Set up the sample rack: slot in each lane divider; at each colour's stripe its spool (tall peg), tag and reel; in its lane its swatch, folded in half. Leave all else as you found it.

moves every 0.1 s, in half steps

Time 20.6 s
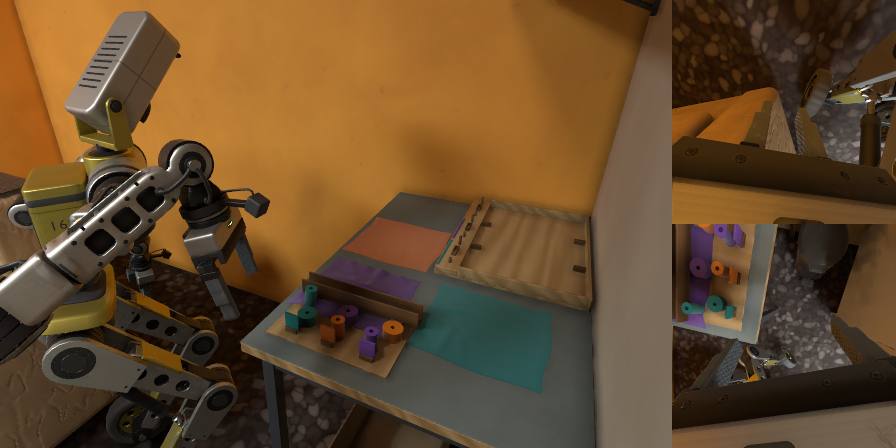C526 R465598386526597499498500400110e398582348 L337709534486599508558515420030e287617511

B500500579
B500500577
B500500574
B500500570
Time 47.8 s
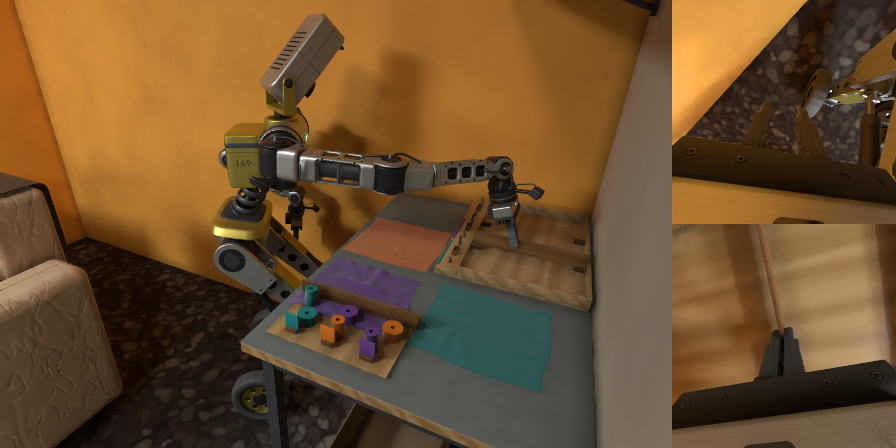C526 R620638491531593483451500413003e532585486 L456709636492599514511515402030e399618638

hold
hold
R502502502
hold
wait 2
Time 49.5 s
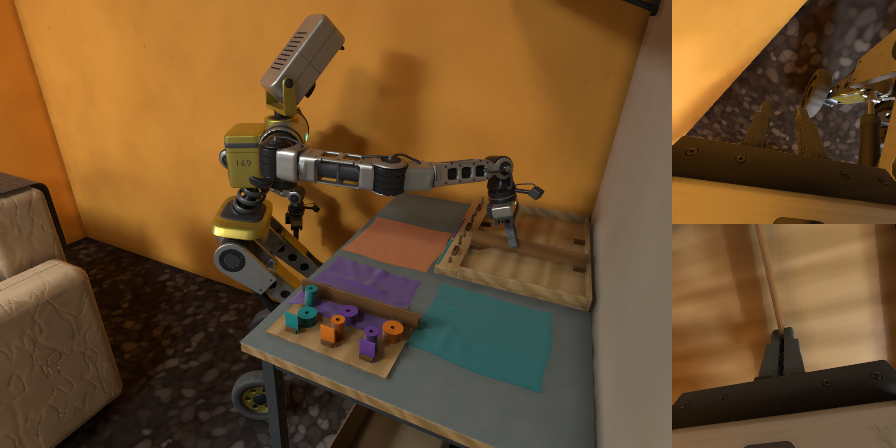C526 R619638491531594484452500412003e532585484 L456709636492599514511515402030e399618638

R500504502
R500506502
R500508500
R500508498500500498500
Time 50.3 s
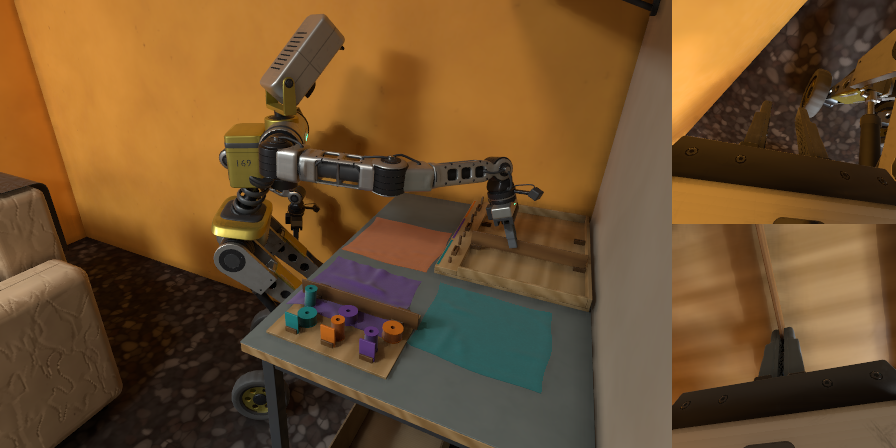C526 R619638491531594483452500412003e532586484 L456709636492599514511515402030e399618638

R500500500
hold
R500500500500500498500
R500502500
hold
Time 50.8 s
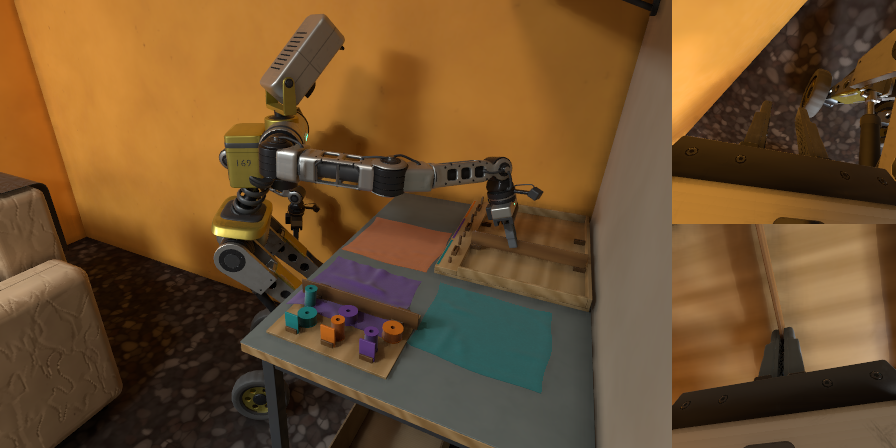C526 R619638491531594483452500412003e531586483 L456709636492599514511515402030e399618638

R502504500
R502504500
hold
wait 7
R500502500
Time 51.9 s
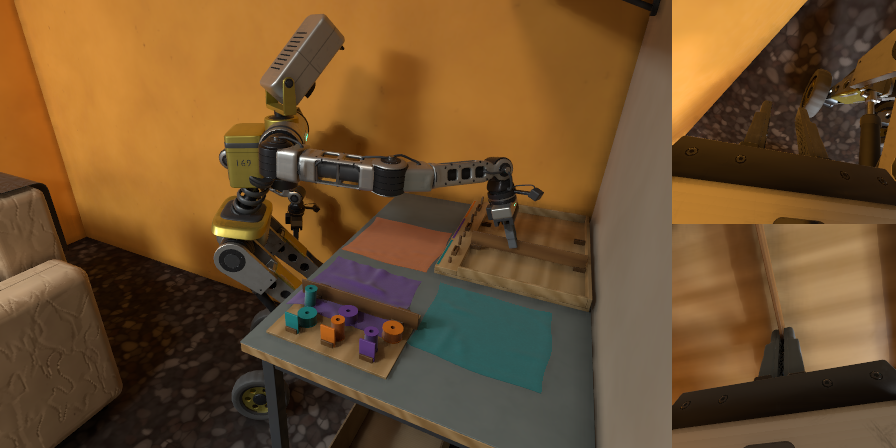C526 R619638491531594484452500412003e532586484 L456709636492599514511515402030e399618638

hold
hold
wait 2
R502504500
hold
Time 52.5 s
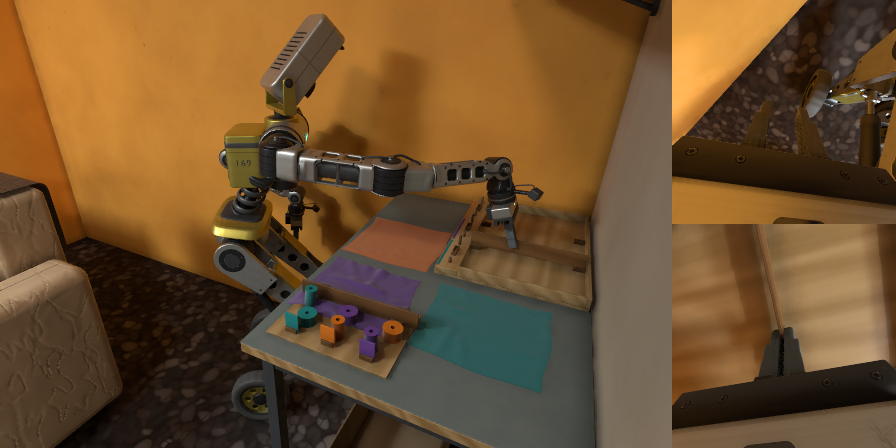C526 R619638491531594484452500412003e532586484 L456709636492599514511515402030e399618638

hold
hold
R502502500498502498500
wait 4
R500502502
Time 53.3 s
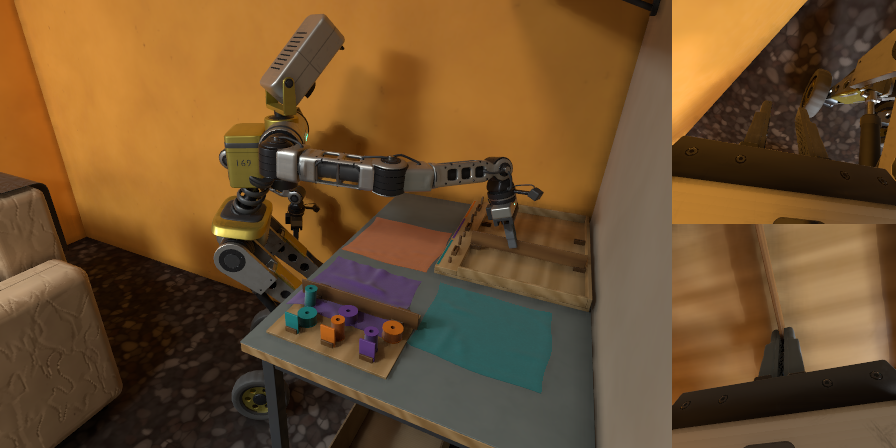C526 R619638491531594483452500412003e532586484 L456709636492599514511515402030e399618638

hold
hold
R502504500
hold
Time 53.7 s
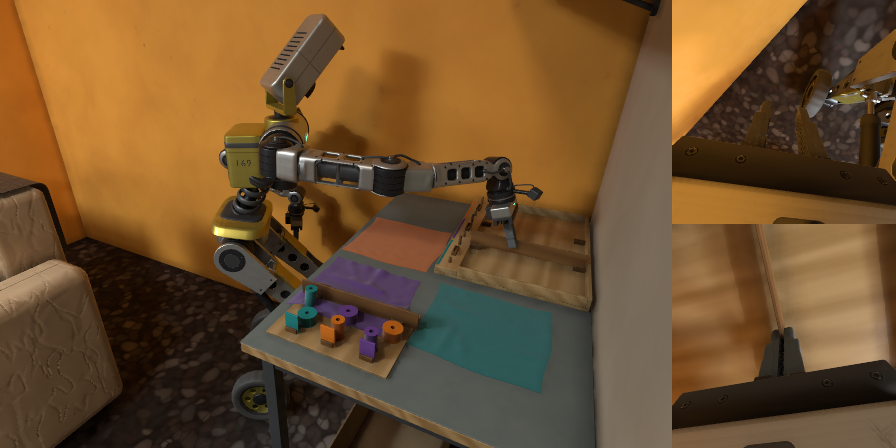C526 R619638491531594483452500412003e532586484 L456709636492599514511515402030e399618638

hold
R502502500
R502498498
R504496498
R504496496
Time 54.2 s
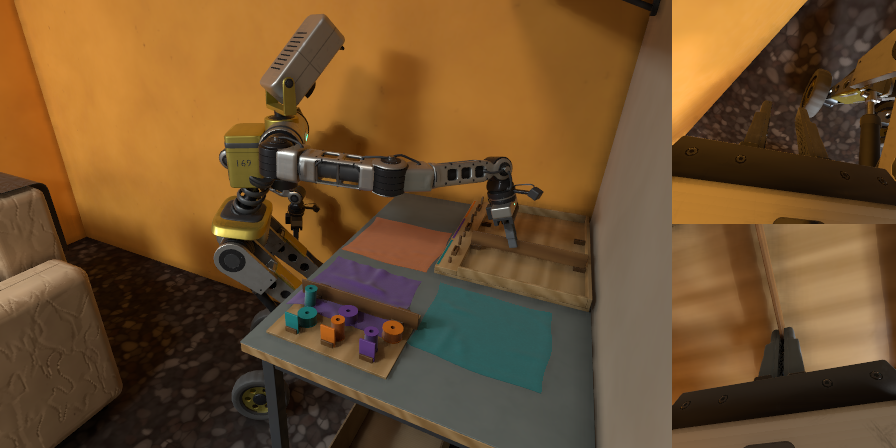C526 R619638491531593483452500412003e532586484 L456709636492599514511515402030e399618638

hold
R502500498500500500500
R502502500
R500506502
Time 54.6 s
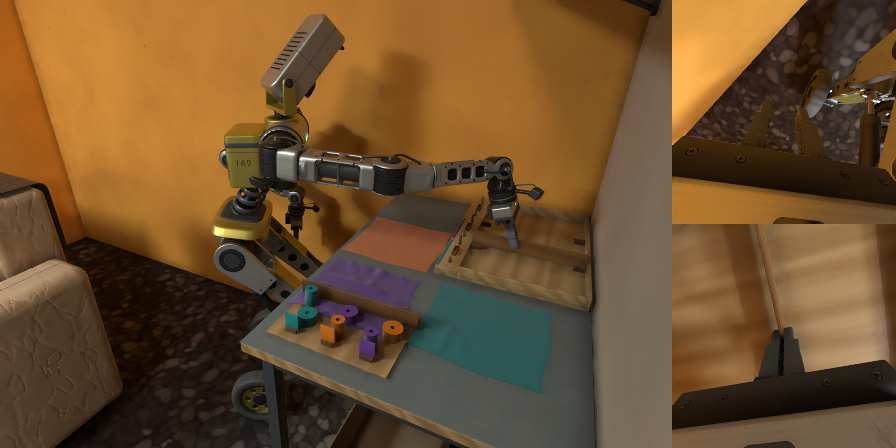C526 R619638491531593483452500412003e532586484 L456709636492599514511515402030e399618638

R500508500
R500508500
R500500500
hold
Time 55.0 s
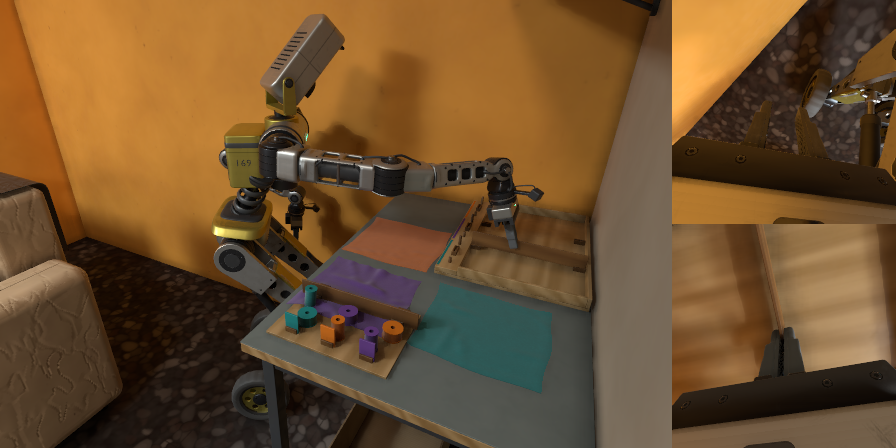C526 R619639491531594483452500412003e532586485 L456709636492599514511515402030e399618638

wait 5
R500502498
hold
hold
hold
R498502500500498500500
R498500498
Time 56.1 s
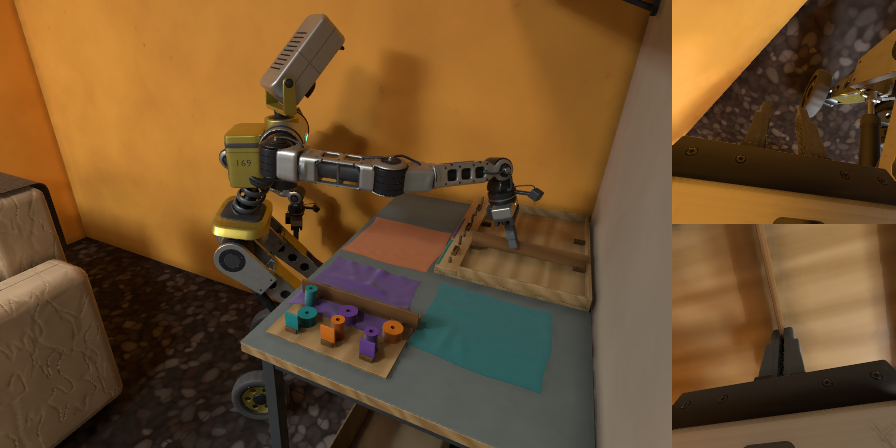C526 R619639491531594484452501412003e532586484 L456709636492599514511515402030e399618638

hold
R500500500
hold
hold
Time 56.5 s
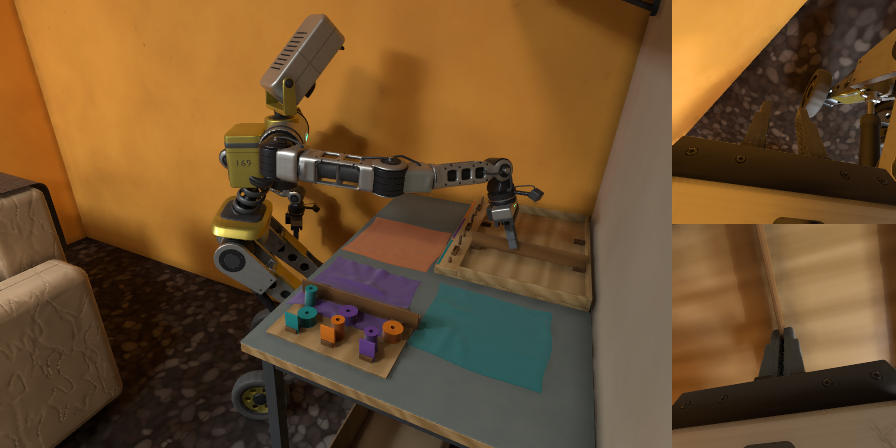C526 R619639491531594484452500412003e532586484 L456709636492599514511515402030e399618638

R500502500
R500504500
R500506500
R500506500
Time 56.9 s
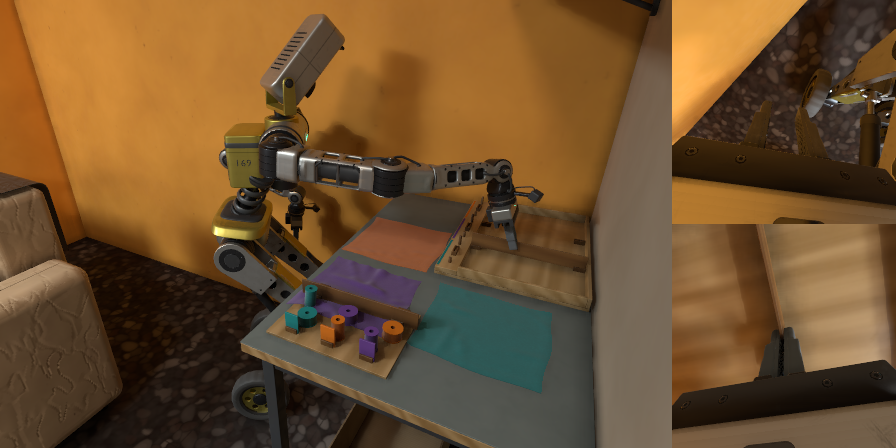C526 R619640491531594484452500412003e532586484 L456709636492599514511515402030e399618638

R500506500
R500506500
R500506500
R500506500
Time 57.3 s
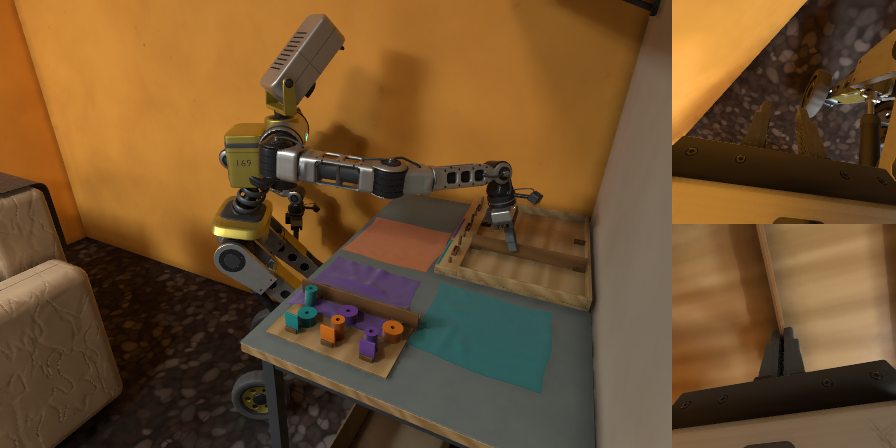C526 R619641491532593483452500412003e532587484 L456709636492599514511515402030e399618638

R500508500
R500508500
R498508500
R498510500
hold
R500500500500500502500
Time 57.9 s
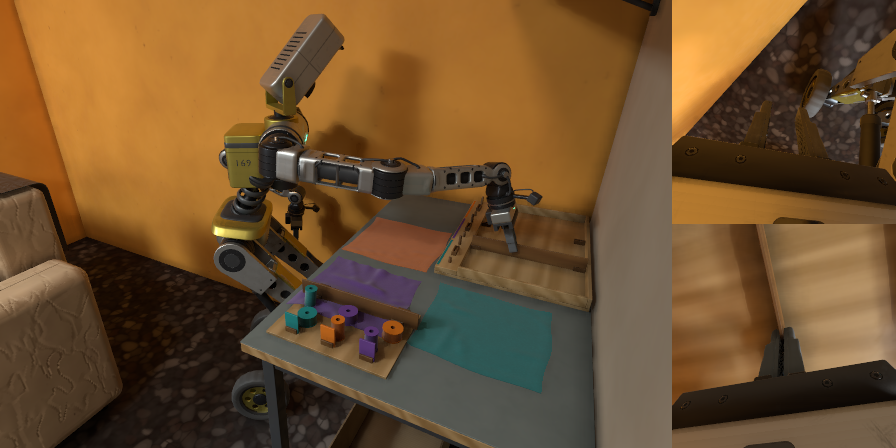C526 R619641491533593483452501412003e532588484 L456709636492599514511515402030e399618638

hold
hold
hold
hold
R498502500
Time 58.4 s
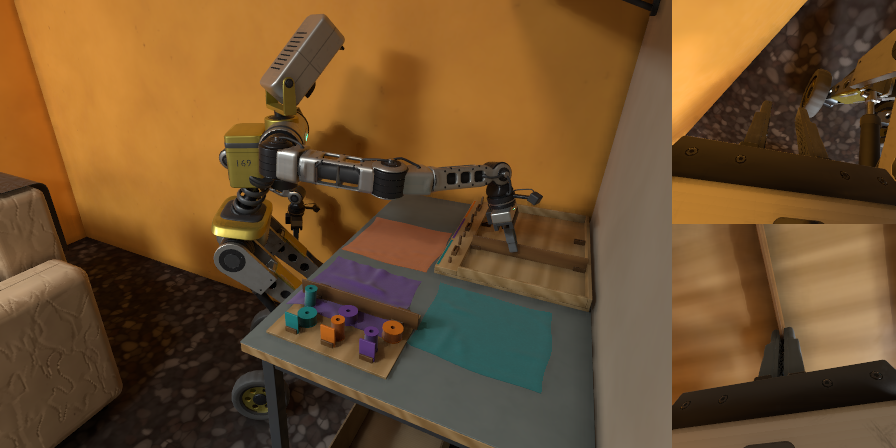C526 R620641491532593483452500412003e532587484 L456709636492599514511515402030e399618638

R498502500502500502500
hold
R498504500
hold
R498506498
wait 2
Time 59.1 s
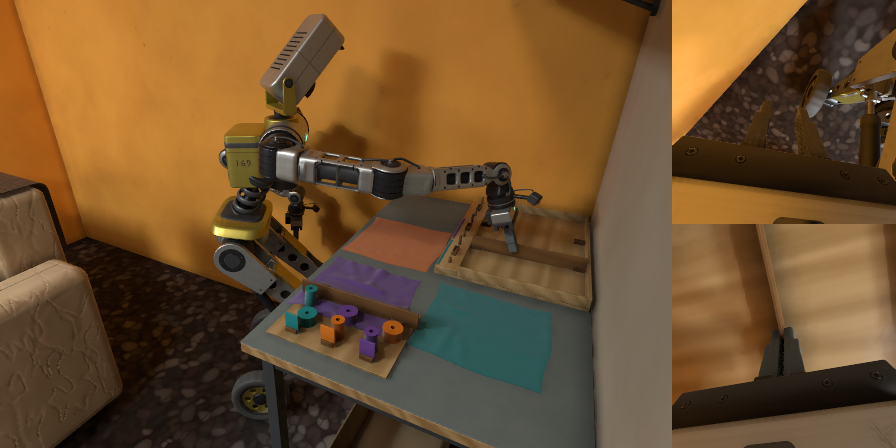C526 R619641491533593483453501412003e531588484 L456709636492599514511515402030e399618638

hold
R500500500500500500500
hold
hold
hold
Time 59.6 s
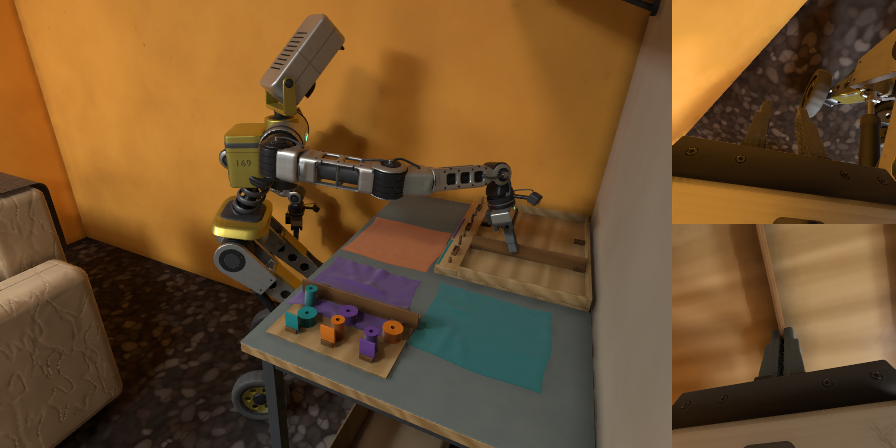C526 R619641491533593483452501412003e531588483 L456709636492599514511515402030e399618638

R502502500500500500519
hold
R500500500
hold
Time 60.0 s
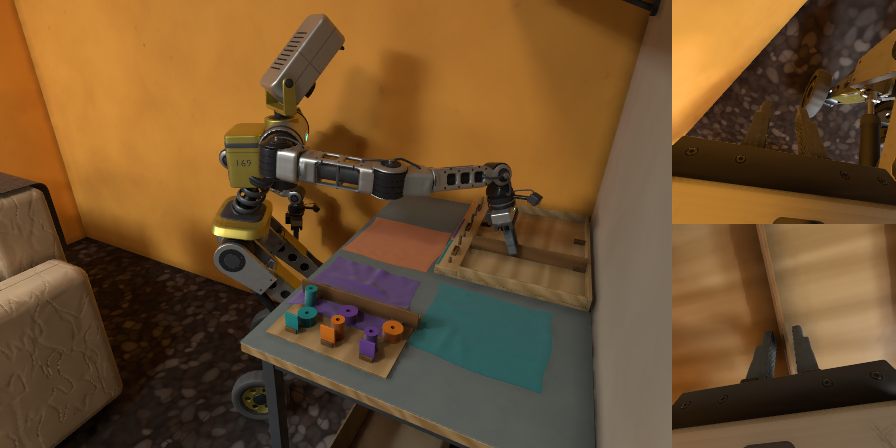C526 R620642491532593483453501412022e531588484 L456709636492599514511515402030e399618638

hold
hold
R494478502500500502500
R490458506
R490446506
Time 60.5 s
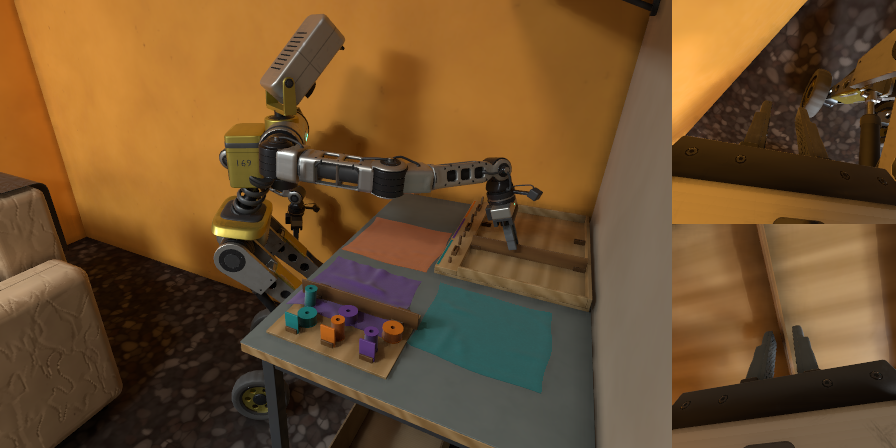C526 R618637491532593483452500412022e531586482 L456709636492599514511515402030e399618638

R488446502
R464450497500500498500
R440454496498500496500
R424458489496500494500e451482416
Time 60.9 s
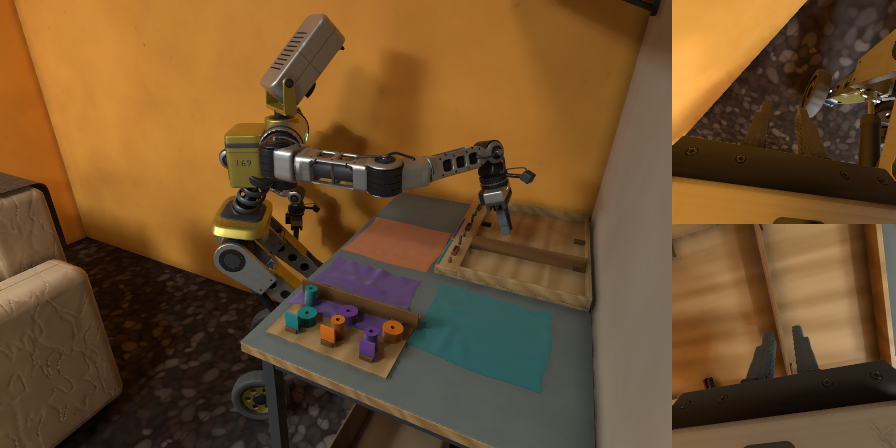C526 R611626491534593482453501412022e527582472 L456709636492599514511515402030e399618638

R420460489496500494500
R442474492
R476492497500502500500
hold
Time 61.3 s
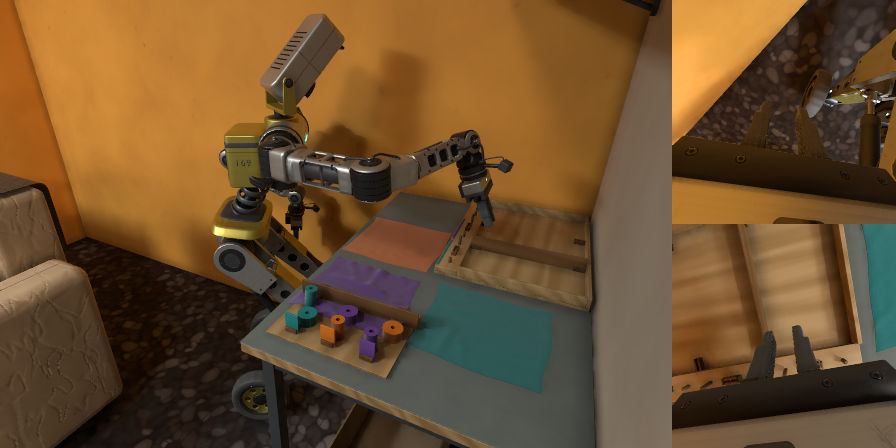C526 R599620489537591481452501412022e519579461 L456709636492599514511515402030e399618638

hold
R461500480500500500503
R420500461
R402500448500500500495
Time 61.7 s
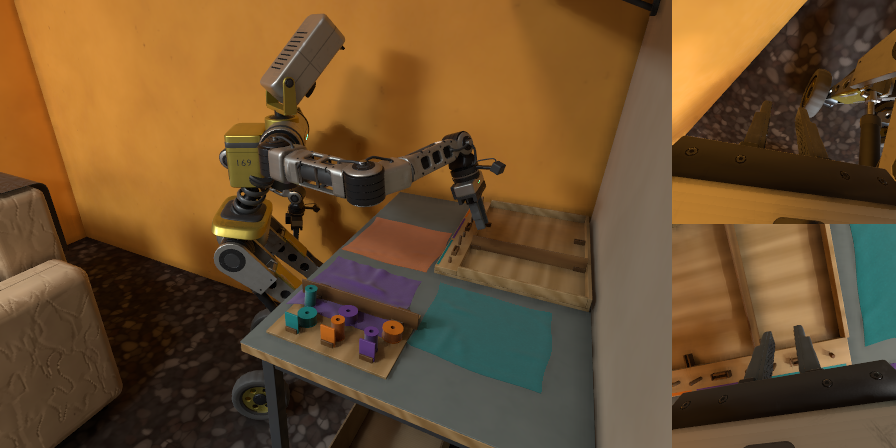C526 R591620485537591480452501412025e513580454 L456709636492599514511515402030e399618638

R404504448
R406506448
R406508450
R406506450
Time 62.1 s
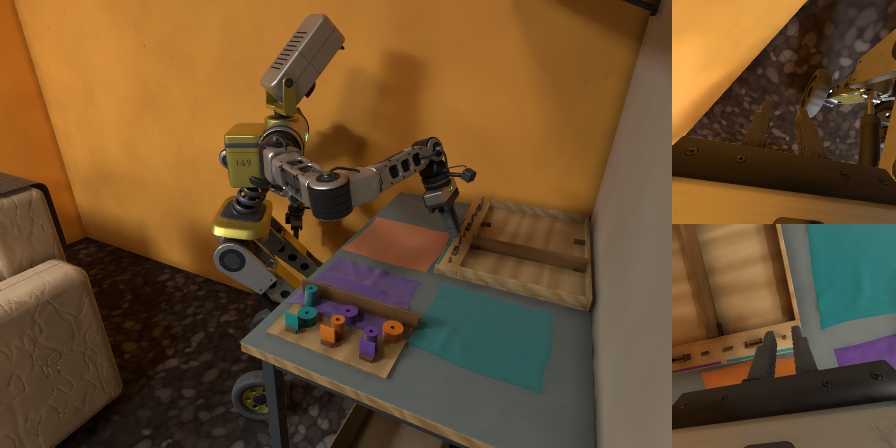C526 R571621474537591480452500412020e494581441 L456709636492599514511515402030e399618638

R402502448
R400504446
R400508448500500500500
R400508448
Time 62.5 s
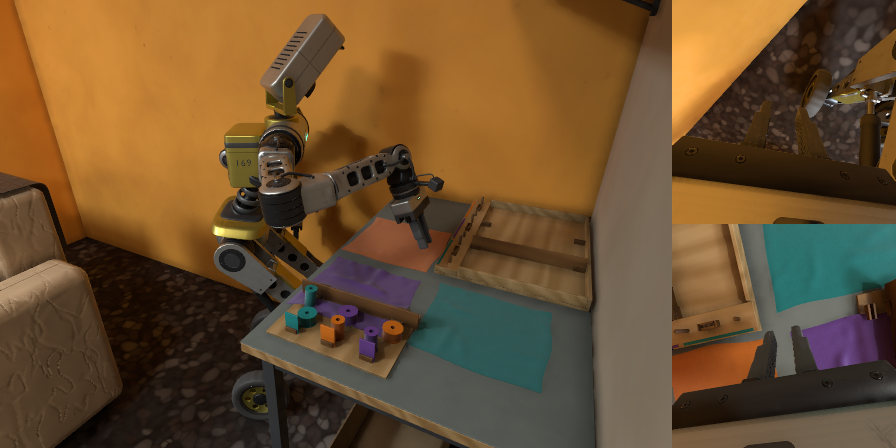C526 R550622463537591480452501412020e470581434 L456709636492599514511515402030e399618638

R402506450e374500497
R406506450e376504509
R408506450e377504521
R406506446e374502535
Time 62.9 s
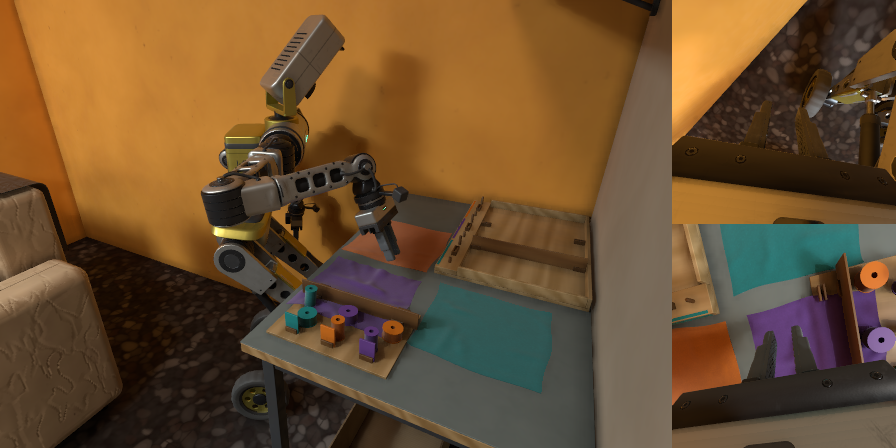C526 R530624452537591480452501412020e443581436 L456709636491599514511515402030e399618638

R406508444e378504547
R422512457e404506546
R441518476
R453524484
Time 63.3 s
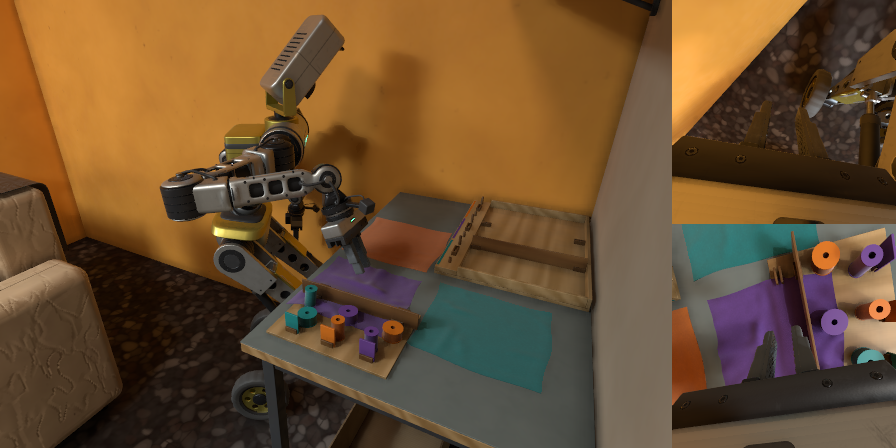C526 R513626443537591481452501412020e421582445 L456709636492599514511515402030e399618638

R453526486
R452524488
R456522488
R474514493
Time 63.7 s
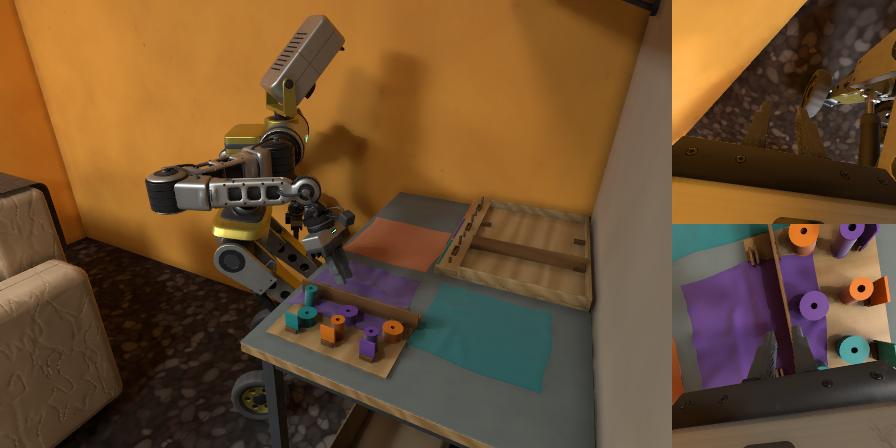C526 R503631440537591480452500412020e411582453 L456709636492599514511515402030e399618638

hold
hold
hold
R502520496498500500500e504510496 Le500498500
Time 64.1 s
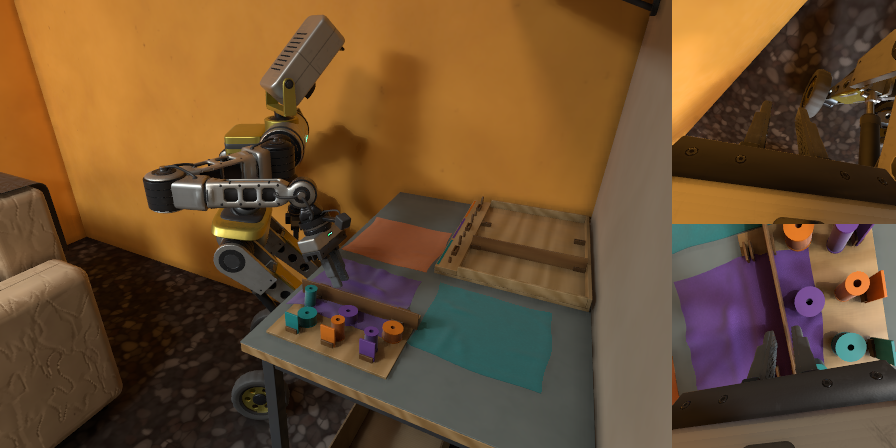C526 R502632439537591480452500412020e410582454 L456709636492599514511515402030e399618638

R506540492
R508546492
R508540494
R504524496
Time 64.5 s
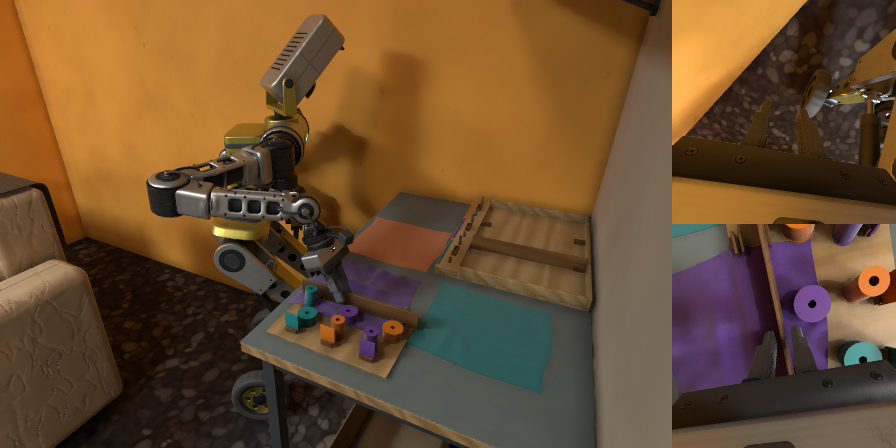C526 R504642438537591480452500412020e412583452 L456709636492599514511515402030e399618638

hold
hold
hold
R500500500500500500480
hold
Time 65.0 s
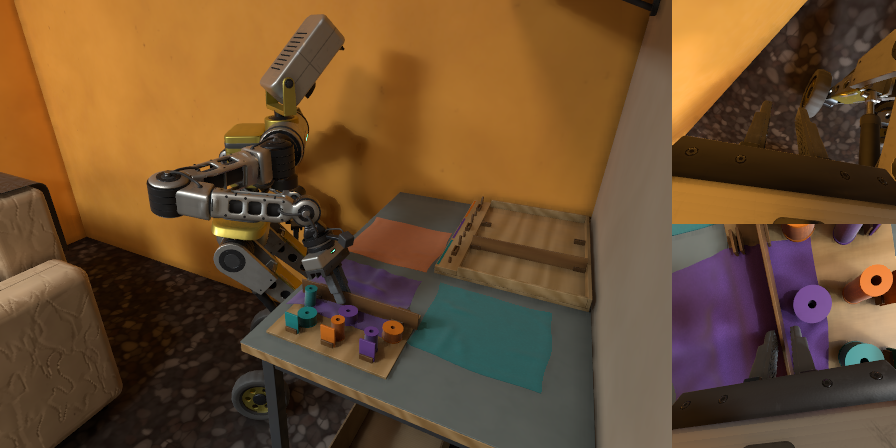C526 R504642438537591480452500412003e412583452 L456709636492599514511515402030e399618638

hold
hold
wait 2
R500490502
R498480502
